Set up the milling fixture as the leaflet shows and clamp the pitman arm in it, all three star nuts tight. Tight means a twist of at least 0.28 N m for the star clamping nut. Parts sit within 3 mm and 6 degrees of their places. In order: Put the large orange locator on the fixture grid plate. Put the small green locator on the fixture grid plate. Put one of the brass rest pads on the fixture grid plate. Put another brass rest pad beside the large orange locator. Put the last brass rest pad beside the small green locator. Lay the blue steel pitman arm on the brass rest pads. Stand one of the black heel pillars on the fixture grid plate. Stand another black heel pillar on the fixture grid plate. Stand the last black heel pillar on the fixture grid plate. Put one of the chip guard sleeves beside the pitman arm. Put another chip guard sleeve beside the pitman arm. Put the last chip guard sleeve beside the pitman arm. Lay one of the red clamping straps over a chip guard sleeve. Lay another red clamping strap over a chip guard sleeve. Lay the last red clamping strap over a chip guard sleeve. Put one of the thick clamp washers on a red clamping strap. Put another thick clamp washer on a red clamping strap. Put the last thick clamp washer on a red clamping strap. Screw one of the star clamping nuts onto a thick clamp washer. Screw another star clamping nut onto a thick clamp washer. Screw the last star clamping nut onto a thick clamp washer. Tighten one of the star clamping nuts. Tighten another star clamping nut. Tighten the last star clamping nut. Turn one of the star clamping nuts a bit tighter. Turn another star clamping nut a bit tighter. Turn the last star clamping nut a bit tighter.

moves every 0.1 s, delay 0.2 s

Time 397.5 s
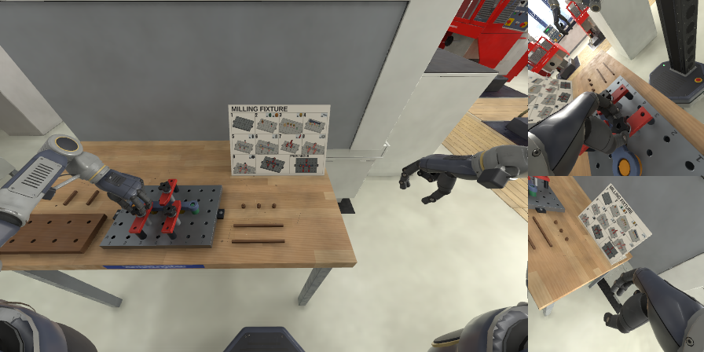C545 R600596332500600500455500589041t515519624i524574625m507575626r490540566l479539560e618599256 L400628338500600500402500518024t522473624i524435626m505435625r490457556l478458551e383576271 E500546

hold
Lt494489497i499507498m501504498
Lt496496499i500502499m501502499
Lt500501500i500499500m500499500
Lt499502500i500498500m500497500
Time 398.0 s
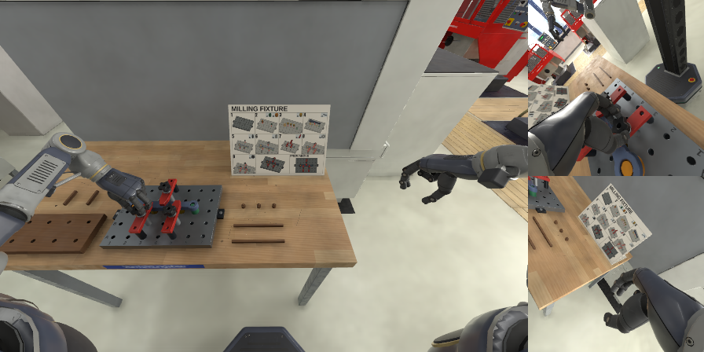C545 R600596332500600500455500589041t515519624i524574625m507575626r490540566l479539560e618599256 L400628338500600500402500521024t524473624i524435626m505435624r490457556l478458551e383576272 E500546

Lt498504500i500497500m500496500
Lt498505500i500496500m500495500
L499500497t494513501i500487500m501486501r500502503l500502504
Lt494510501m502485501r500503504l500501503
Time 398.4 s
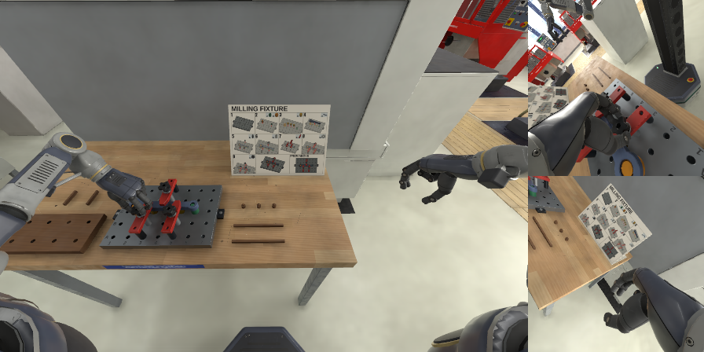C545 R600596332500600500455500589041t515519624i524574625m507575626r490540566l479539560e618599256 L400628338500600500402500522031t523477624i524431626m504431624r490457556l478458551e383575272 E500546

L499500498500500501500t494506500m502489500r500502506l501502506
L500500499i500498500m501498500l501500503
Lt498500500m501502500l500500503
L500499499m500503500r500500502l500500502
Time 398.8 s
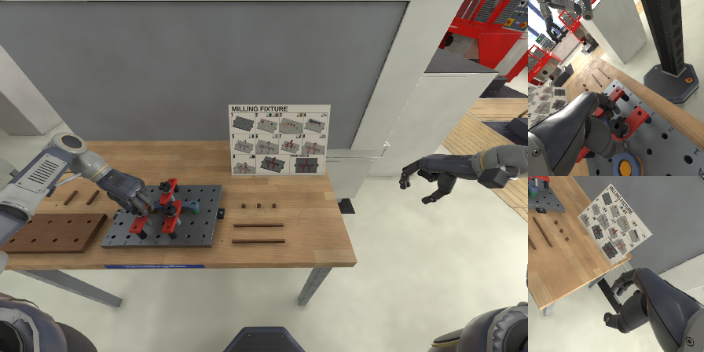C545 R600596332500600500455500589041t515519624i524574625m507575626r490540566l479539560e618599257 L400628338500600500402500522053t517486624i524420626m506417625r490460562l479460556e383575272 E500546

L500498499t499500500r500500502
Lm500501500r500500502
L500496499r500500502l500500501
L501488499500499500500
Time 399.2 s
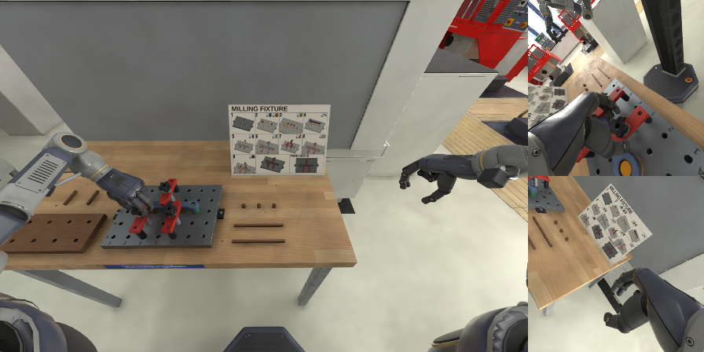C545 R600596332500600500455500589041t515519624i524574625m507575626r490540566l479539560e618599257 L400628338499600500402500522052t516486624i524420626m506420625r490460564l478460558e383575272 E500546

L503481498500497500500
L504483498500491500500
L506489499500485500500l501501501
L507495499500482500500e494501484
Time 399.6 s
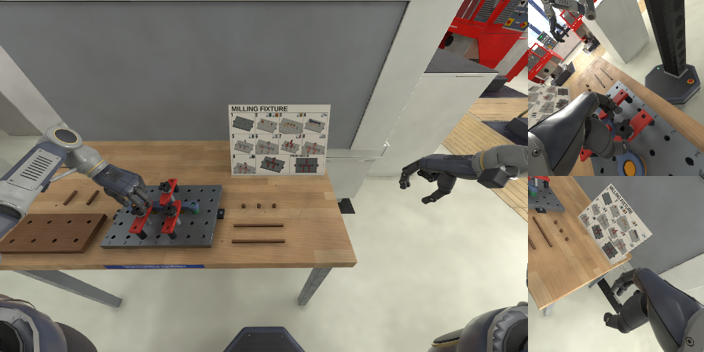C545 R600596332500600500455500589041t515519624i524574625m507575626r490540566l479539560e618599257 L401622337499600500401499516052t515486624i524420626m506420625r490460566l478460559e382574270 E500546

L508498499500482500500e494501483
L508499499501482500500
L509500499501482499500
L508500499500482499500
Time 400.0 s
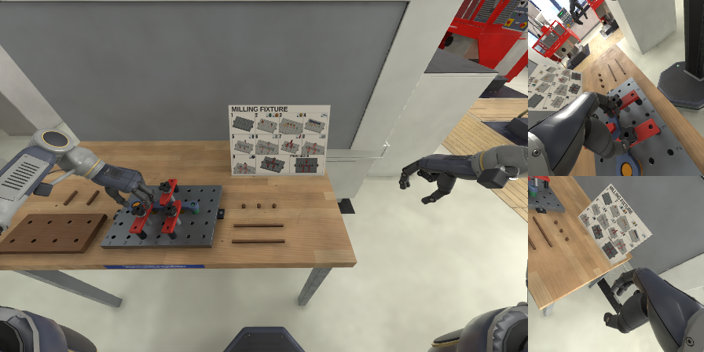C545 R600596332500600500455500589041t515519624i524574625m507575626r490540566l479539560e618599257 L404621338499600500401499488052t515486624i524420626m506420625r490460566l479461560e379575263 E500546

L508500499500482500500
L509499500501482500500e497503484
L509499499500482500500e497501485
L509499498500482500500e497500484
